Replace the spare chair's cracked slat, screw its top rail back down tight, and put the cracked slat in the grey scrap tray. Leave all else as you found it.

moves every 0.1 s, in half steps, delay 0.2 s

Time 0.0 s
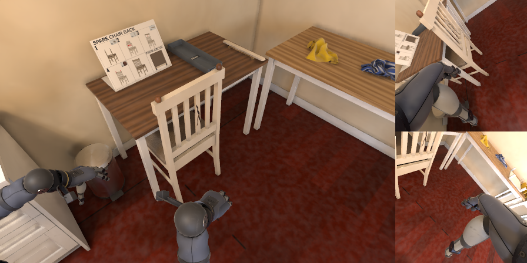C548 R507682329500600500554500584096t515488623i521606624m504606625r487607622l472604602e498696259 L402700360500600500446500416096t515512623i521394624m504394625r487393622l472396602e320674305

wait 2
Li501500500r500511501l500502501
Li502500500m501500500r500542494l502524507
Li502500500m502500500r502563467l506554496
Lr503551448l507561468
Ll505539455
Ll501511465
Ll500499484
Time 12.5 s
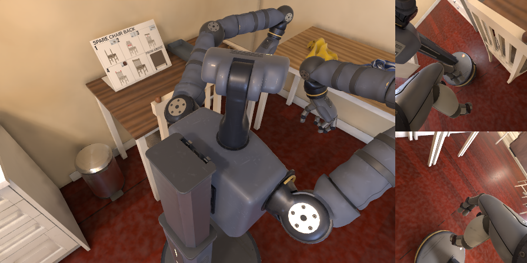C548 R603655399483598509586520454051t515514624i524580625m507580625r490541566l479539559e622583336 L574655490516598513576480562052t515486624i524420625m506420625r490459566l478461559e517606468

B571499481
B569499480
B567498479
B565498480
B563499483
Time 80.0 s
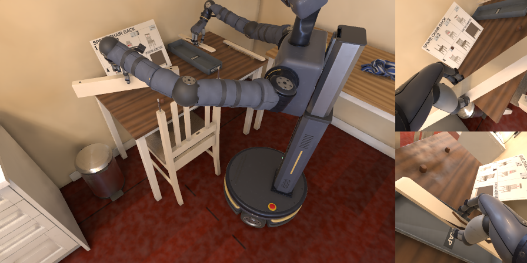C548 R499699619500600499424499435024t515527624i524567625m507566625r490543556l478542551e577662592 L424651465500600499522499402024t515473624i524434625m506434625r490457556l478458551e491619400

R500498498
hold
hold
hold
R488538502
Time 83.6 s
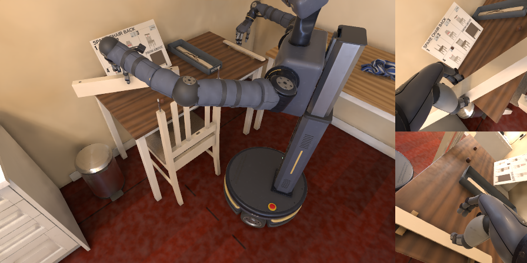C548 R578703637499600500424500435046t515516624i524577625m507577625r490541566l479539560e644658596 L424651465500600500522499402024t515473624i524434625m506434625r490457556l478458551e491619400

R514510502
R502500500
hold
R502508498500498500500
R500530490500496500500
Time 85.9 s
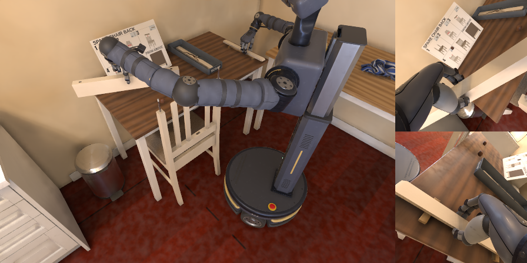C548 R583718636500600500425500434024t515527624i524566625m506567625r490540564l479539557e645666593 L424651465500600499521499402024t515473624i524434625m506434625r490457556l478458551e491619400

Rr500500497l500500498
Rr500500497l500500498
R500498500
Rr500501497l500501498
R500492500
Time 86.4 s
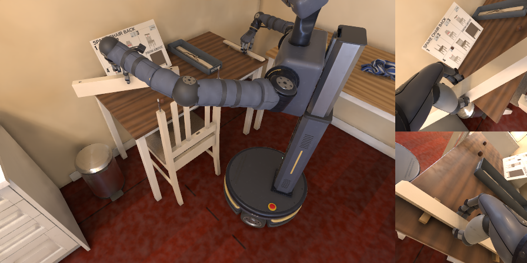C548 R583718636500600500425500434024t515527624i524566625m506566625r490540560l479539554e645666593 L424651465500600499521499402024t515473624i524434625m506434625r490457556l478458551e491619400

R500468500
R498442502r499501498l500501499
R472430507e487460520
R446432510
R436444512
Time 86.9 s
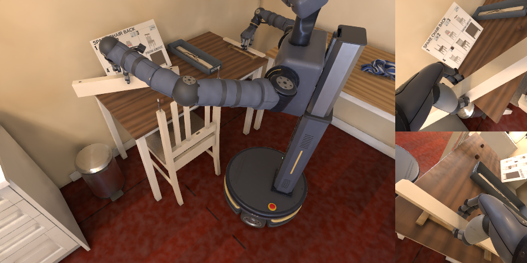C548 R582709636500600500425500434024t515527624i524566625m506566625r490542557l479541552e646663594 L424651466500600499521499402024t515473624i524434625m506434625r490457556l478458551e491619400

R436460510r500501499l500501499
R438468508500502502500
R426466498
R405462481
R393464459
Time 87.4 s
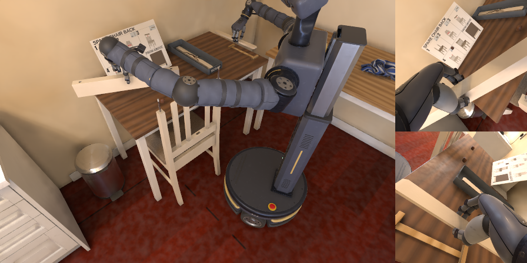C548 R562696638500600499425500434024t515527624i524566625m506566625r490543556l478542551e629659600 L424651466500600499521499402024t515473624i524434625m506434625r490457556l478458551e491619400

R392468439
R400472427
R406476423
R407476417
R409472411
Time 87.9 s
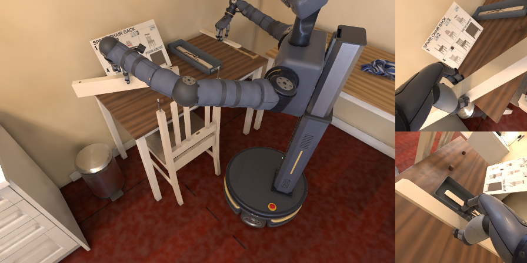C548 R534688622501600500425501434024t515527624i524566625m506566625r490543556l478542551e611665600 L424651465500600499521499402024t515473624i524434625m506434625r490457556l478458551e491619400

R421460406 Lt505467486i497519493
R437444402
R459430401
R483422400
R493422398
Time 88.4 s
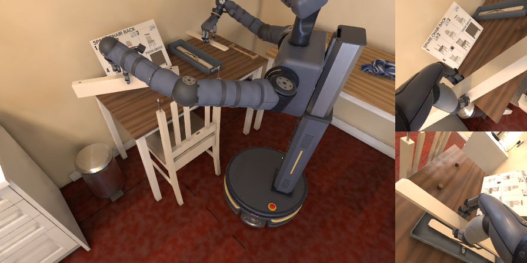C548 R515678598501600500425501434024t515527624i524566625m506566625r490543556l478542551e598667598 L424651465500600499521499402024t515473624i524434625m506434625r490457556l478458551e491619400

R491428396500500502500
R477442393504500506500
R462462387508500508500
R454478383510500510500
R450488381510500512500
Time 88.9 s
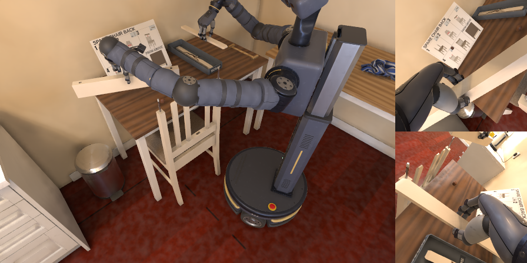C548 R509659567497600504425500434024t515527624i524566625m506566625r490543556l478542551e584663594 L424651465500600499521499402024t515473624i524434625m506434625r490457556l478458551e491619400

R448494382512500512500
R448496382512500512500
R446498382512500514500
R444498384514498514500
R452508383519498517500
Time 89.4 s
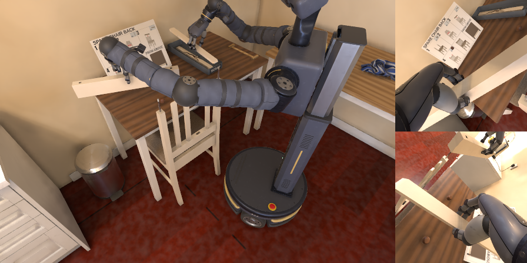C548 R496657538488598514425500434024t515527624i524566625m506566625r490543556l478542551e567662586 L424651465500600499521499402024t515473624i524434625m506434625r490457556l478458551e491619400

R470528383527500525500
R495554396537500533500 Lt503467486
R522580421543500539500
R540596439545500541500
R546602447547500541500
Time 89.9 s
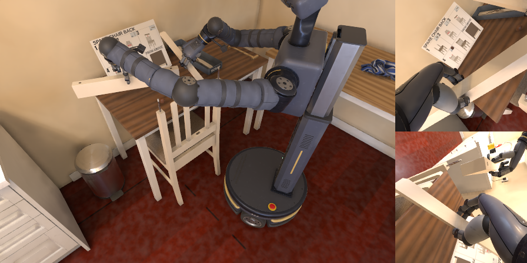C548 R487666508467586539425501434024t515527624i524566625m506566625r490543556l478542551e551661570 L424651465500600500521499402024t515473624i524434625m506434625r490457556l478458551e491619400

R539606453547500541500
R527612459547500541500e505560456
R521622469545500539500t502529489m500486495e511564454
R519632479545500539500e523572455
R514624488539498535500e541584461
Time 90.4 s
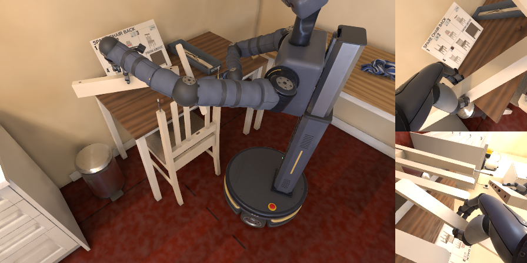C548 R495694497442544568424501435024t515527624i524566625m506566625r490543556l478542551e550675560 L424651465500600500521499402024t515473624i524434625m506434625r490457556l478458551e491619400

R508602492531498527500e551582468
R504582494521498517500e553568474
R502572496514498512500e539548477
R500570502510500508500e523530479
R498568502508500506500e513522478
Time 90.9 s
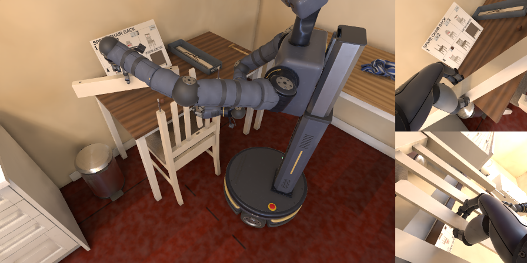C548 R497723494434506575425500434024t514527624i524566625m506567625r490543556l478542551e563697548 L424651465500600500521499402024t515473624i524434625m506434625r490457556l478458551e491619400

R498552502504500506500e509514482
hold
hold
hold
R502500502
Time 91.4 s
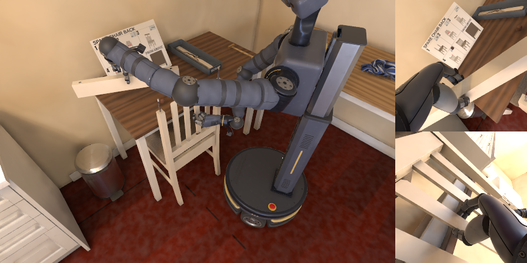C548 R497734494434500575425500434024t514527624i524566625m506567625r490543556l478542551e565701545 L424651465500600500521499402024t515473624i524434625m506434625r490457556l478458551e491619400

hold
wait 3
R504500500504498504500
R504500502506496508500
R502500502504496506500
R502500500
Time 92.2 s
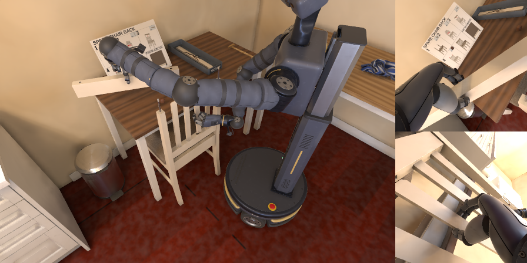C548 R497734494434499575425500434024t514527624i524566625m506567625r490543556l478542551e565701545 L424651465500600500521499402024t515473624i524434625m506434625r490457556l478458551e491619400

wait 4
R500498500
hold
hold
hold
R500500500
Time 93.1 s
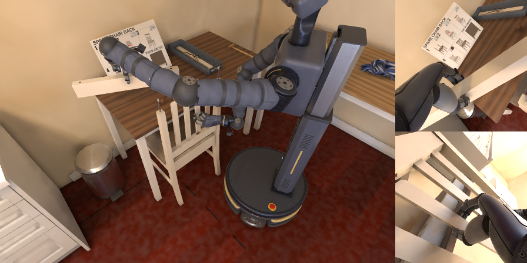C548 R497734494433496574426499433024t514527624i524566625m506567625r490543556l478542551e565701545 L424651465500600500521499402024t515473624i524434625m506434625r490457556l478458551e491619400

R500504500
R502510500
R502512500
R502510500
R502510500
R500510500
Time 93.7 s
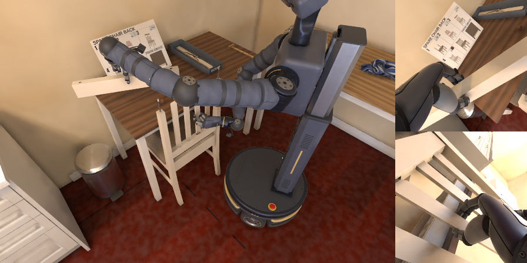C548 R497736494433496574426499433024t514527624i524566625m506567625r490543556l478542551e566701544 L424651465500600499521499402024t515473624i524434625m506434625r490457556l478458551e491619400

R500510500
R502510500
R502510500
R500510500
R500510500
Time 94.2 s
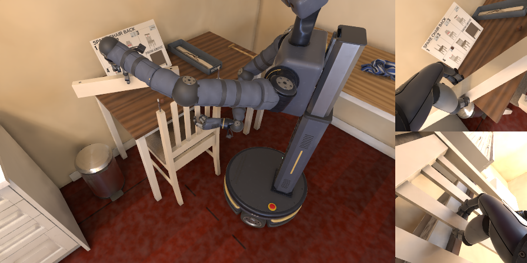C548 R497740494433496574426499433024t514527624i524566625m506567625r490543556l478542551e567702543 L424651465500600499521499402024t515473624i524434625m506434625r490457556l478458551e491619400

R502510498
R502510500
R502510500
R500510500
R500510500
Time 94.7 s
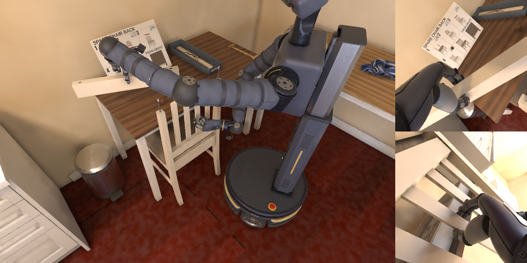C548 R497742494433496574426499433024t514527624i524566625m506567625r490543556l478542551e567703541 L424651465500600499521499402024t515473624i524434625m506434625r490457556l478458551e491619400

R502510502
R502510500
R502510500
R502510500
R500508500
